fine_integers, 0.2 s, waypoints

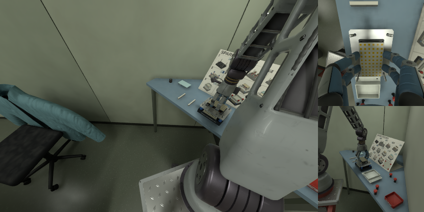R 613 -288 92, 1 0 -100, 43 -91 1, 51, tips 19 -32 147, 18 35 147, -18 34 147, -18 -33 146. Base. Camera 307 166 527, 66 -21 -73, -30 -95 0
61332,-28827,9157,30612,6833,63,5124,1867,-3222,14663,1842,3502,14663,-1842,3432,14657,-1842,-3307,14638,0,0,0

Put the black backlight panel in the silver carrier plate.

61426,-28857,8757,30597,6933,22,3730,1865,-2329,14475,1842,2235,14461,-1842,2208,14464,-1842,-2236,14458,-25,11,-1
